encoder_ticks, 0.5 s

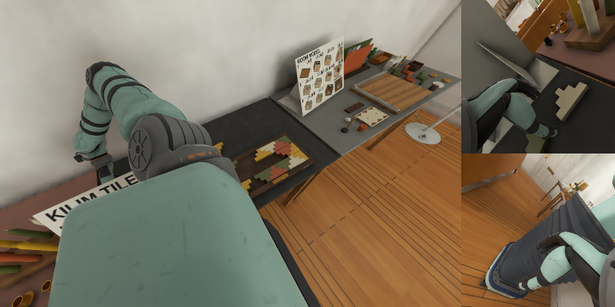R joints 51 64 -78 115 129 -95 -83, 252 -232 65, 0 0 -100, -98 22 0, 65, tips 13 1 105, 18 78 105, 3 78 105. L joints -47 86 -83 75 7 71 -72, -296 492 62, 0 0 -100, -1 100 0, 66, tips 13 0 104, 17 -78 105, 4 -79 105. Torso joints 316. Base. Head 66 54. Camera 48 68 635, 19 54 -82, 91 -41 -5
2627,2774,1165,3354,3512,964,1103,65,13,1,105,18,78,105,3,78,105,1514,3026,1100,2900,2123,2855,1234,66,13,0,104,17,-78,105,4,-79,105,316,0,0,2048,2799,2663

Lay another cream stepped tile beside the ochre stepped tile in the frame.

2627,2774,1165,3354,3511,963,1104,64,13,1,105,18,78,105,3,78,105,1476,2896,1100,2745,2122,2979,1241,66,13,0,104,17,-78,105,4,-79,105,316,0,0,2048,2798,2663
